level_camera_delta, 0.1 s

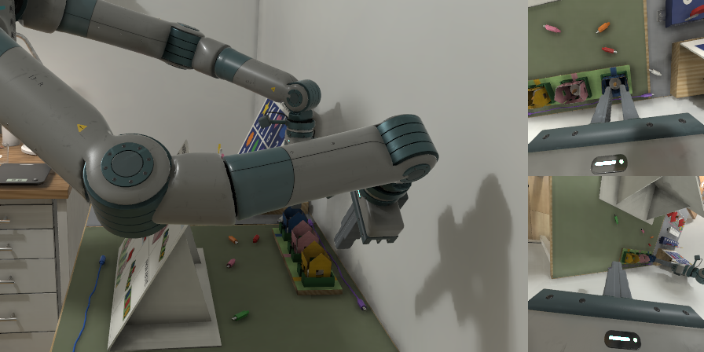R 147 391 949, -15 76 64, -17 -65 74, 0. L 101 512 1473, 0 100 0, -13 0 99, 19. Base. Camera 1412, 1 29 96, 100 -5 0

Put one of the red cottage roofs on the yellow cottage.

R500500500 L500482500500500500500 B500500500
